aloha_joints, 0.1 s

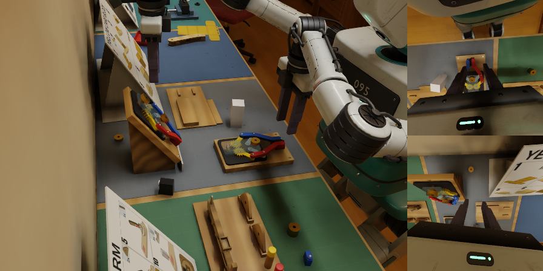R joints 118 34 -100 56 -74 107 -139, 562 -305 204, 0 0 -100, -31 -95 0, 40. L joints 104 -6 -76 102 106 -99 -74, 261 -95 117, 1 0 -100, 8 100 0, 50. Torso joints 206. Base. Camera 780 531 700, -31 -71 -64, -93 37 5
[1.808, -0.107, -1.333, 1.776, 1.842, -1.725, -1.286, 0.39, 2.053, 0.585, -1.754, 0.970, -1.289, 1.865, -2.432, 0.31, 0.206, 0.000, 0.000, 0.000]

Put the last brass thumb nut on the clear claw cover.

[1.872, -0.016, -1.325, 1.799, 1.922, -1.729, -1.214, 0.39, 2.053, 0.583, -1.754, 0.967, -1.290, 1.866, -2.433, 0.31, 0.205, 0.000, 0.000, 0.000]
